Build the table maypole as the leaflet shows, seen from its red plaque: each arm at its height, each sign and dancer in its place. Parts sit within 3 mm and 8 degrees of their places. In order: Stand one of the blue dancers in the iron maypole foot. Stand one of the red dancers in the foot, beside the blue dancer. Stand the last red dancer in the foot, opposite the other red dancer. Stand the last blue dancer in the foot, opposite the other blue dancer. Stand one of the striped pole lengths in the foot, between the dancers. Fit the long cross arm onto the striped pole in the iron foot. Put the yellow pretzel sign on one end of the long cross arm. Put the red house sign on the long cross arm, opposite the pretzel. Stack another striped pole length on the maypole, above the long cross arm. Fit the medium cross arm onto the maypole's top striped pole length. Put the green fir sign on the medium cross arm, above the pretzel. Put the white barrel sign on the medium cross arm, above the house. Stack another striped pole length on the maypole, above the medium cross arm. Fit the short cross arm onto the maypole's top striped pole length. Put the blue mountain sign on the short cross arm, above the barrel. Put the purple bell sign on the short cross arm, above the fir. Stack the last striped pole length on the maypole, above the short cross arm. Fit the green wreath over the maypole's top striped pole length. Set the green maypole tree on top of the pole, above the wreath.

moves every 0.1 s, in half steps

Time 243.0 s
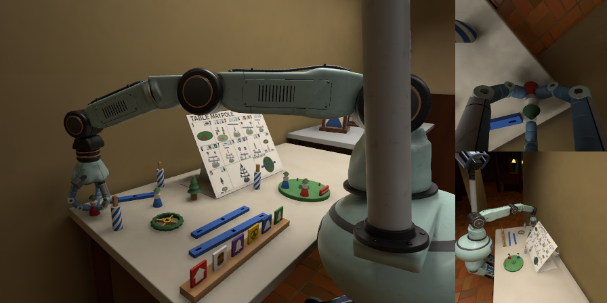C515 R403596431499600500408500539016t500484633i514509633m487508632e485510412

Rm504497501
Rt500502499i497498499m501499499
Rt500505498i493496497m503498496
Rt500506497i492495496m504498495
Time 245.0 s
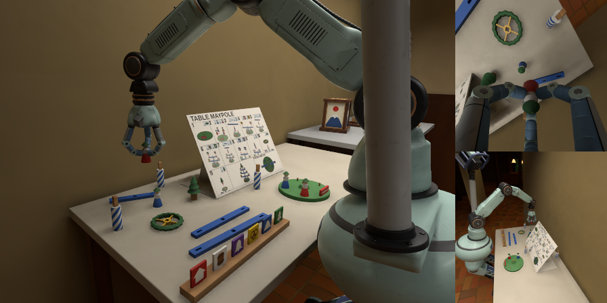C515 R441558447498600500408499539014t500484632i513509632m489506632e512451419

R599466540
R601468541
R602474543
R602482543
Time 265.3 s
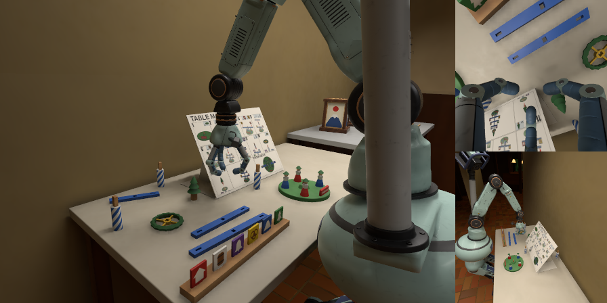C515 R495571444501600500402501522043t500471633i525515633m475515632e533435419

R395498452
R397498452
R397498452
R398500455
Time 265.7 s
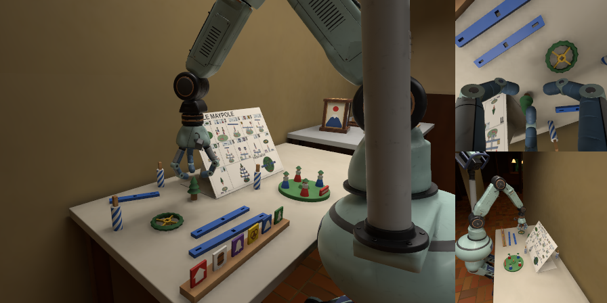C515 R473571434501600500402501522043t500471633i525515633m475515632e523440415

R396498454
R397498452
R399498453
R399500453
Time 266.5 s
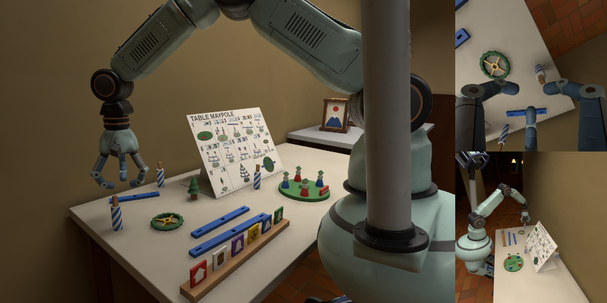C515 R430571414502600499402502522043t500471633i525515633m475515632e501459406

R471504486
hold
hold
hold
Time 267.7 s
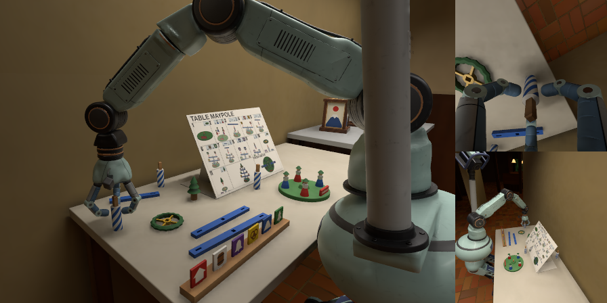C515 R427589412500600500402500522037t500474632i523513632m477513633e494470406

hold
hold
R500500500
Rt500505500i495497500m505498500
hold
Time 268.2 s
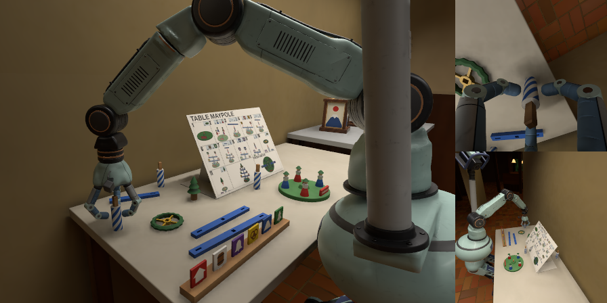C515 R427590412500600500402500522036t500475633i522513633m478513633e494471406

Rt500505500m505498500
Rt500503500i495497500m505497500
Rt500503500i495497500m504497500
Rt500503500m504497500
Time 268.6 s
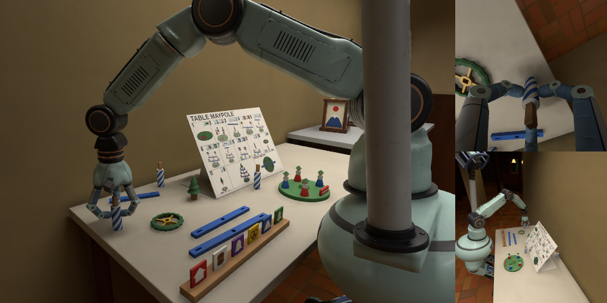C515 R427590412500600500402500522023t500480633i516510633m484510633e494471406

Rt500499500i500500499m505497500
Rt500500499i499499499m501499499
Rt500503498i495497497m504498497
Rt500506497i492495495m505497495
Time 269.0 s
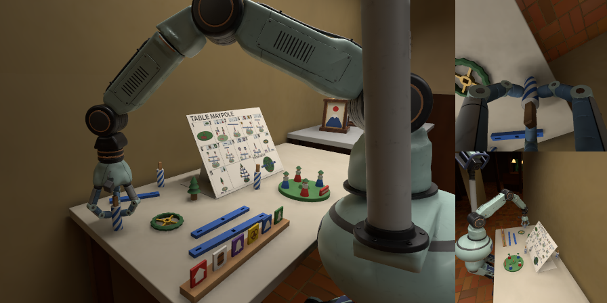C515 R427590412500600500402500522021t500480633i516509633m486508633e494471406

R500498500
R502492501i493496496
R503484503m505497497
R507470504
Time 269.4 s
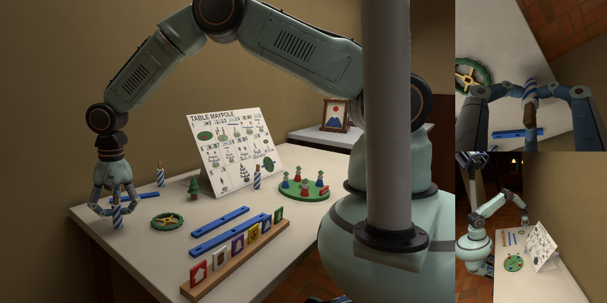C515 R428588412500600500402500522019t500481632i515509632m486508632e494470406

R514456508
R539442518
R564436531
R583446540501502498500
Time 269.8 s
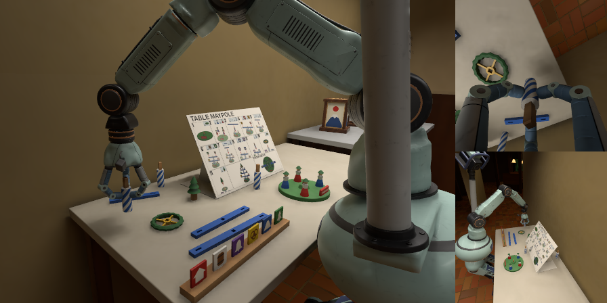C515 R435577416499600500402499522019t500481632i514509632m486508632e502458408

R594462545t500505497i493494496m506497497
R597478546t500506497i492494495m507496496
R601488549t500506496m508496495
R603492550501502498500i492494494
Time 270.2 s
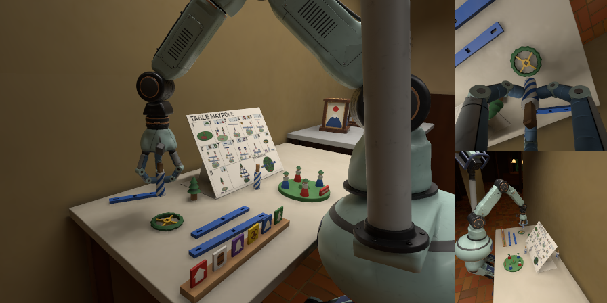C515 R456571426499600500403499522019t500481632i514508632m486508632e515445412

R603494550
R599494547
R599494549501502498500
R601494549
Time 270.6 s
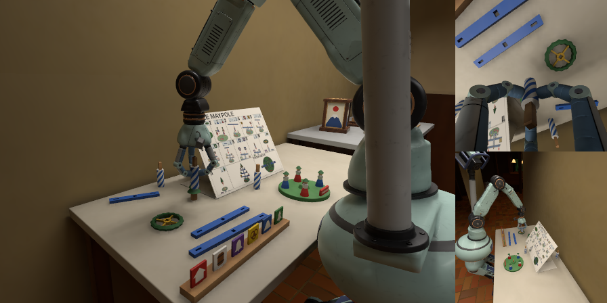C515 R478569437499600500403499524019t500481632i514508632m486508632e527437416

R599494547
R599494549501502498500
R601494549
R599494549
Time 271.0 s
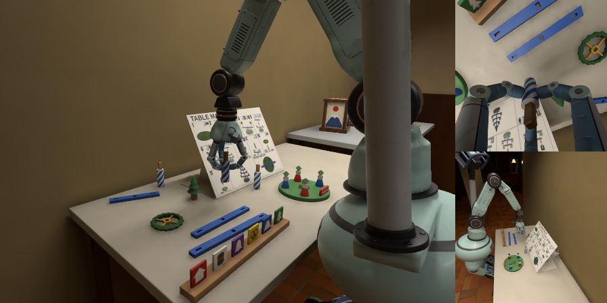C515 R500568447499600500403499525019t500481632i514508632m486508632e538432418

R599494549
R599494549501502498500
R601494549
R603494550501502498500
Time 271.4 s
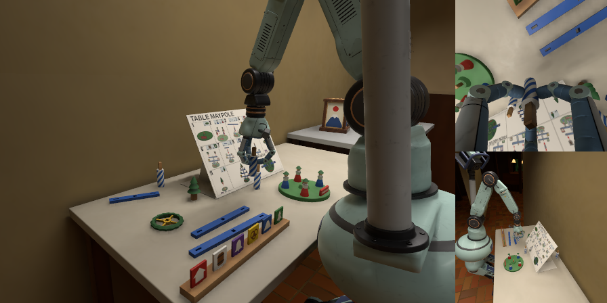C515 R522567458499600500403499526019t500481632i514508632m486508632e547430421

R601494549
R601496549501502498500
R599498549
R601502549
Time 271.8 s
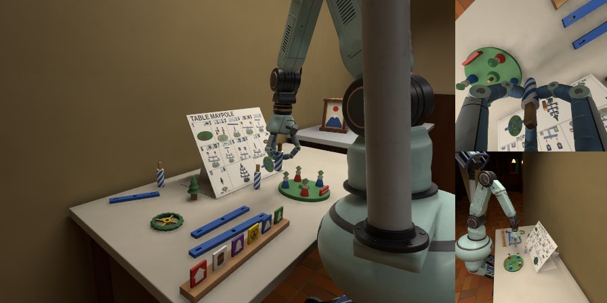C515 R543566468499600500404499527019t500481632i514508632m486508632e555429424

R600506551501502496500
R596518550
R586532543
R558540530
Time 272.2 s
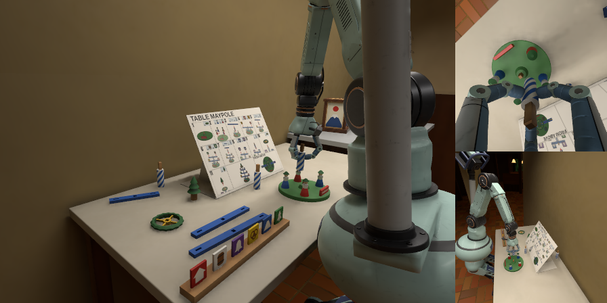C515 R564570478499600500404499528019t500481632i514508632m486508632e561432433

R529540516
R511524507i492493494m507496496
R501508502t500505497i493493495m505497497
Rt500504498i495494496m504497498
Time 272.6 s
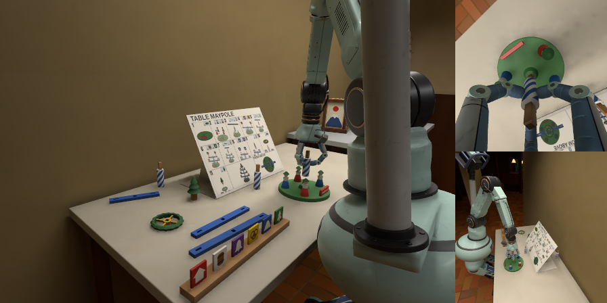C515 R568575480500600500404500528019t500481632i515508632m486508632e562435439

hold
hold
R500504500
R500506500499500502500
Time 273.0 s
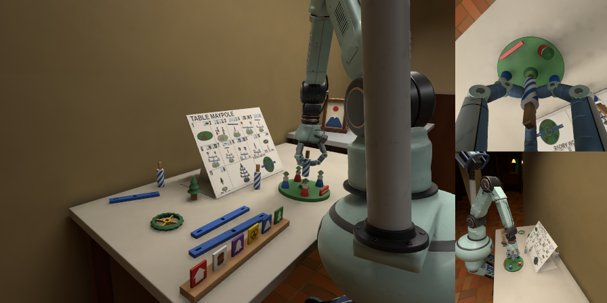C515 R568575480500600500404500528019t500480632i515508632m486507632e562436439

R500508500
R500508500498500501500
R498508499
R499508502
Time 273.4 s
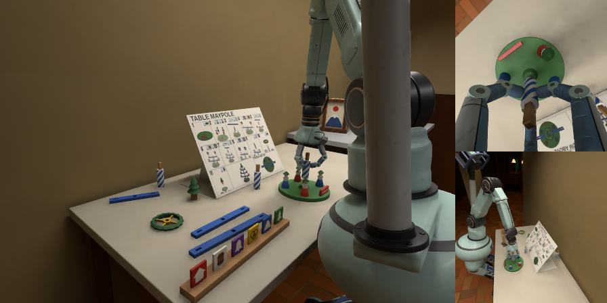C515 R567577480499600499404499528019t500480632i515508632m486507632e562437441

R500508500
R500510500
R500510500
R500510500
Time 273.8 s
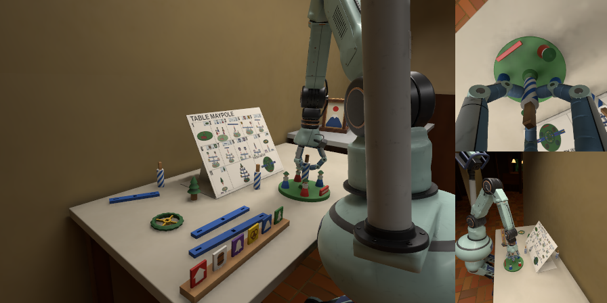C515 R568579480499600499404499528019t500480632i515508632m486507632e562438443

R500510500
R500510500
R500510500
R500510500
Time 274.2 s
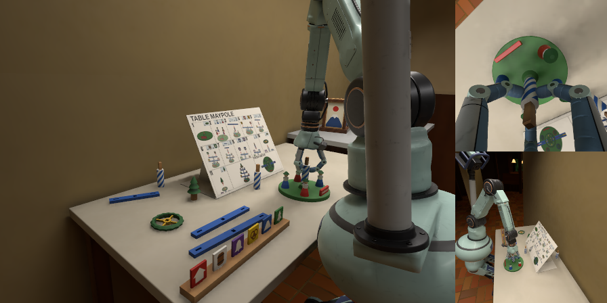C515 R568581480499600499404500528019t500480632i515508632m486507632e562440445

R500508500
R500508500
R500508500
R500506500
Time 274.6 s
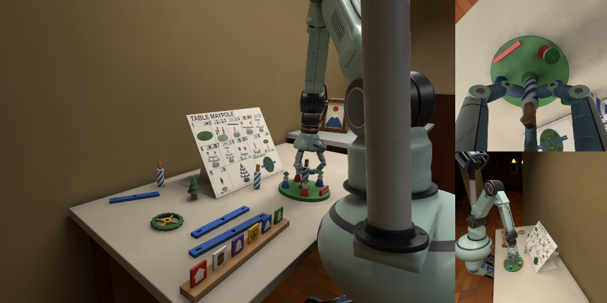C515 R568583480499600499404500528019t500480632i515508632m486507632e562441446

R500506500
hold
R500500500t500506497i494495496
Ri493495496m505497497
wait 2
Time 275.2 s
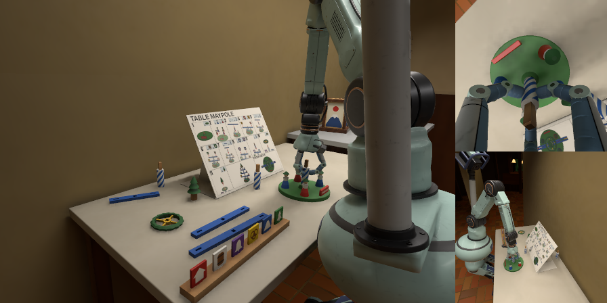C515 R568583480499600499404500528020t500480632i515508632m486508632e562441446

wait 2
Ri494495496
Rt500502499i497497498m502499499
Rt500499500i501500500m499500500
Rt500497500i502501500m498501500
Rt500495500i504502500m496502500
Rt500488501i512507500m487508500
Rt500490500
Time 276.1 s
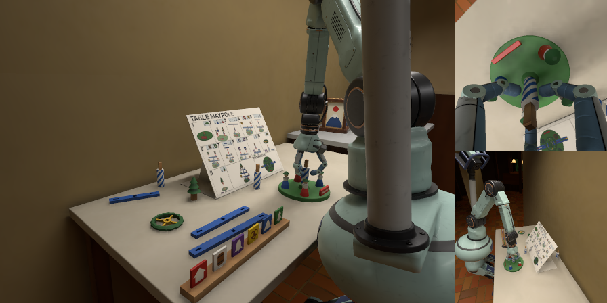C515 R568584480499600499404500528036t500472633i522512633m479512632e562441447

Rt500494500i508505500m492505500
Rt500499500
R500478500t500501500
R500450500
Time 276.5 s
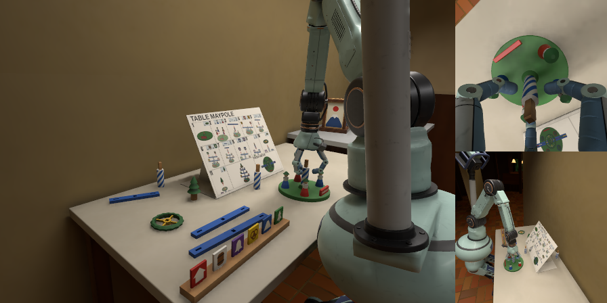C515 R567580480499600499404499528046t500469632i527515633m473515632e562440445

R495426497498502499500
R486414492
R461432482500506500500
R434468468500510500500
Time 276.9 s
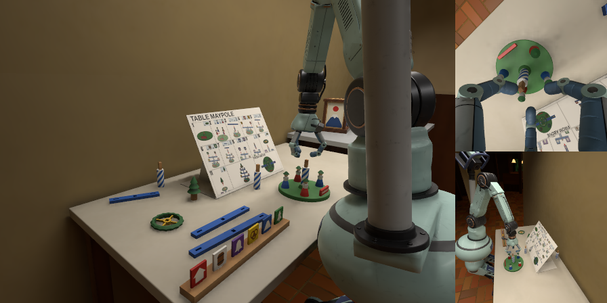C515 R562565477499600499405500531046t500469632i527515633m473515632e561431431

R414492459498512499500
R403504454498514501500
R401510451499514502500
R397512450499514502500
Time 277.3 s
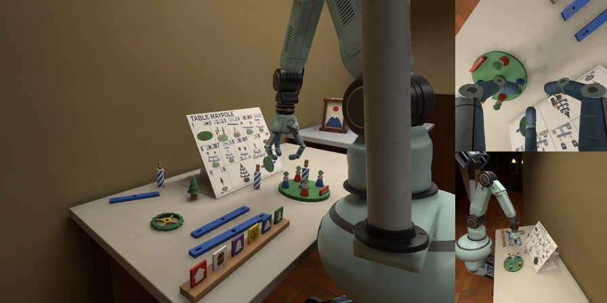C515 R541566467500600499409500541046t500469632i527515633m473515632e554429425

R399512451499514502500
R399512453499514502500
R399512453499514502500
R399512451499514502500
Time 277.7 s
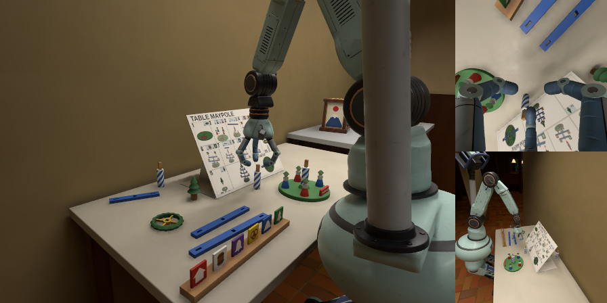C515 R519569457500600499413501550046t500469632i527515633m473515632e546430422

R397512450499514502500
R397512450499514502500
R397514450499516502500
R399514451499516502500
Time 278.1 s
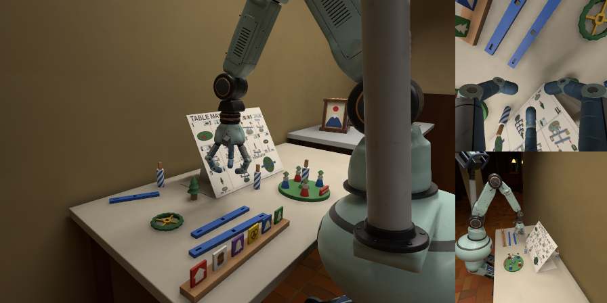C515 R498571446500600500420500560046t500469632i527515633m473515632e536434420

R399512451499514502500
R397512452498514501500
R401512453498514501500
R403512454499514502500
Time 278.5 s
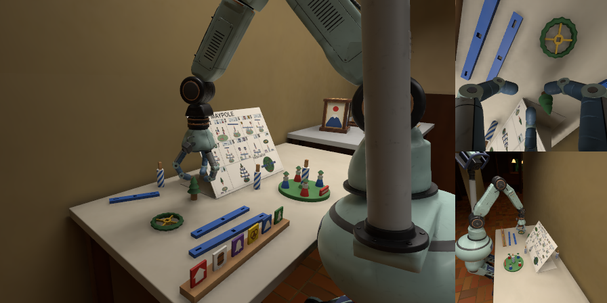C515 R476574436501600500426501568046t500469632i527515633m473515632e525440417

R419510460499512502500
R442508470499508502500
R467506483
R487502495
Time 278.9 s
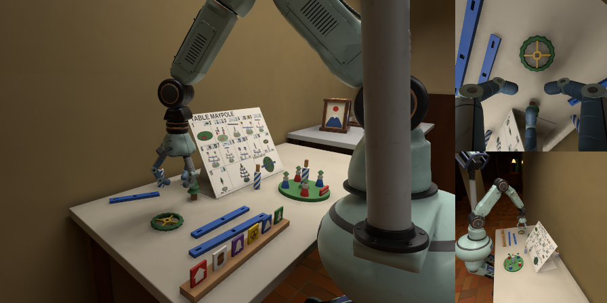C515 R465575430500600500430500571046t500469632i527515633m473515632e517444415

hold
hold
hold
B495500500
B482500500
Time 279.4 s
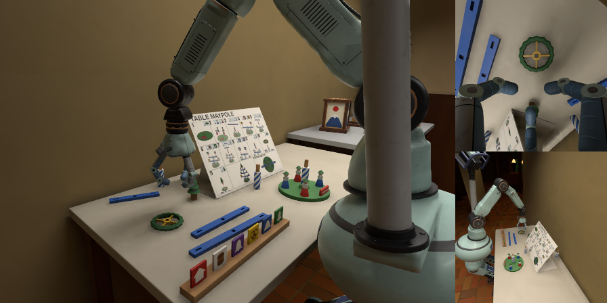C515 R465575430500600499430500571046t500469632i527515633m473515632e518444414

B466500500
B453501500
B445501500
B442501500
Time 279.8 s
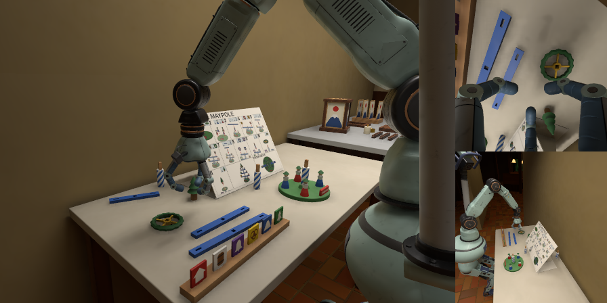C515 R479575418500600499430500571046t500469632i527515633m473515632e531444402

B446501500
B454500500
B467500499
B482500499
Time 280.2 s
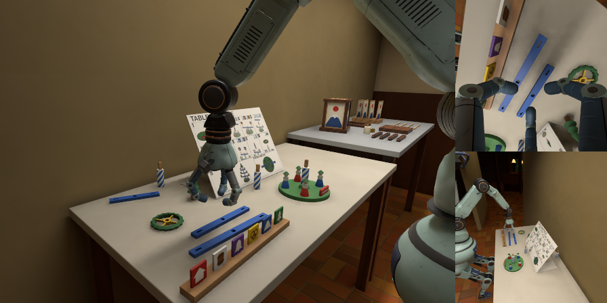C515 R494575404499600500430500571046t500469632i527515633m473515632e546444388

hold
hold
hold
hold
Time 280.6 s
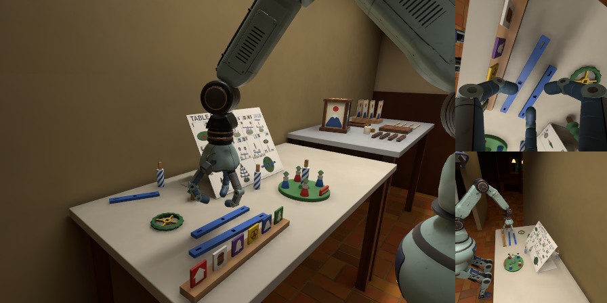C515 R494575404500600499430500571046t500469632i527515633m473515632e547444388

hold
hold
hold
R500514500
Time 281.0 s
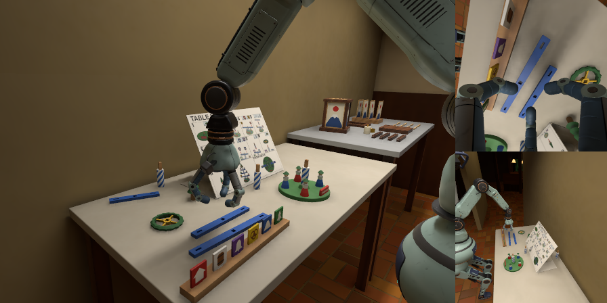C515 R495575403500600500430500571046t500469632i527515633m473515632e547444388

R500526500
R498530499
R498524499
R500514500
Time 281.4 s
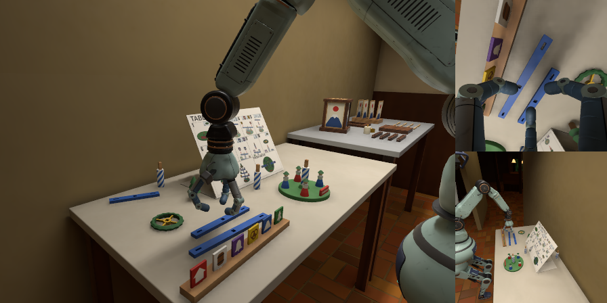C515 R494581403500600499430500571046t500469632i527515633m473515632e544448389

hold
hold
hold
R504506501502484501500
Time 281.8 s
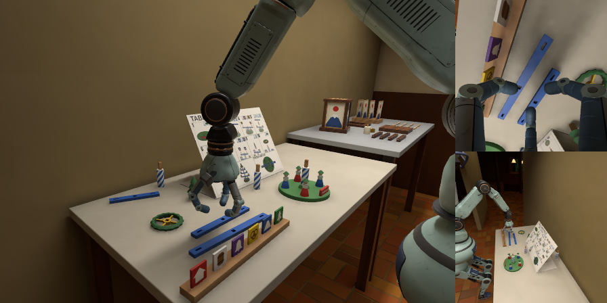C515 R495581403500600500429500570046t500469632i527515633m473515632e544448389

R508512500502468501500
R512518501500454500500
R514520502501444498500
R514522502501440498500
